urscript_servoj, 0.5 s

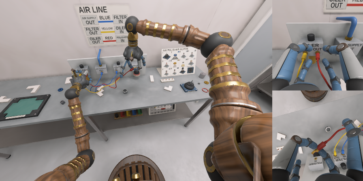R joints 32 104 -85 92 104 -95 30, 708 -93 268, 0 0 -100, 85 53 0, 11, tips 0 -15 161, 116 0 177, 1 16 162, -115 0 177. L joints 15 16 -4 114 16 -49 123, 860 337 164, 99 -2 -15, 9 -71 70, 61, tips 0 37 179, 38 0 179, 0 -43 179, -38 0 179. Torso joints 302. Base. Camera 117 -13 666, 68 -11 -73, -17 -99 0
servoj([0.5541, 1.8129, -1.4774, 1.6046, 1.8144, -1.6553, 0.5163]) # right
rq_move(241) # right
set_thumb([0.000, -0.015, 0.161]) # right
set_index([0.116, 0.000, 0.177]) # right
set_middle([0.001, 0.016, 0.162]) # right
set_ring([-0.115, 0.000, 0.177]) # right
servoj([0.2583, 0.2748, -0.0673, 1.9853, 0.2812, -0.8545, 2.1545]) # left
rq_move(176) # left
set_thumb([0.000, 0.037, 0.179]) # left
set_index([0.038, 0.000, 0.179]) # left
set_middle([0.000, -0.043, 0.179]) # left
set_ring([-0.038, 0.000, 0.179]) # left
set_torso([0.302])
set_base([0.000, 0.000, 0.0000])

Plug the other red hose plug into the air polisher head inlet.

servoj([0.5542, 1.8129, -1.4767, 1.6041, 1.8151, -1.6558, 0.5153]) # right
rq_move(255) # right
set_thumb([0.000, 0.001, 0.149]) # right
set_index([0.115, 0.000, 0.177]) # right
set_middle([0.000, -0.008, 0.141]) # right
set_ring([-0.116, 0.000, 0.177]) # right
servoj([0.3229, 0.2212, -0.0450, 2.1982, 0.5007, -1.0495, 2.0484]) # left
rq_move(181) # left
set_index([0.037, 0.000, 0.179]) # left
set_middle([0.000, -0.038, 0.179]) # left
set_ring([-0.037, 0.000, 0.179]) # left
set_base([0.000, 0.000, 0.0001])
